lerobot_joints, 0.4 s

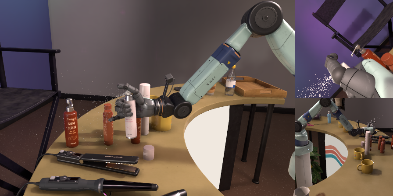R joints -37 49 8 93 146 54 -75, 450 585 189, -29 96 0, 96 29 0, 0, tips 76 72 76, 19 33 77, 6 31 76, -9 26 72, -33 82 109. Camera -118 918 426, 75 -60 -29, -62 -79 3
{"j1.pos": -36.9, "j2.pos": 49.0, "j3.pos": 8.2, "j4.pos": 93.1, "j5.pos": 145.6, "j6.pos": 54.2, "j7.pos": -75.0, "grip.pos": 0, "thumb_x.pos": 76.3, "thumb_y.pos": 72.2, "thumb_z.pos": 75.8, "index_x.pos": 19.1, "index_y.pos": 33.3, "index_z.pos": 77.3, "middle_x.pos": 5.9, "middle_y.pos": 30.8, "middle_z.pos": 75.9, "ring_x.pos": -8.9, "ring_y.pos": 25.9, "ring_z.pos": 72.1, "little_x.pos": -33.3, "little_y.pos": 81.7, "little_z.pos": 109.2}

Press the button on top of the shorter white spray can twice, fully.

{"j1.pos": -36.9, "j2.pos": 48.9, "j3.pos": 8.2, "j4.pos": 93.1, "j5.pos": 145.5, "j6.pos": 54.0, "j7.pos": -75.0, "grip.pos": 0, "thumb_x.pos": 109.8, "thumb_y.pos": 37.8, "thumb_z.pos": 69.8, "index_x.pos": 19.2, "index_y.pos": 33.4, "index_z.pos": 75.0, "middle_x.pos": 6.3, "middle_y.pos": 32.0, "middle_z.pos": 71.3, "ring_x.pos": -9.1, "ring_y.pos": 27.1, "ring_z.pos": 67.8, "little_x.pos": -33.4, "little_y.pos": 81.8, "little_z.pos": 109.1}
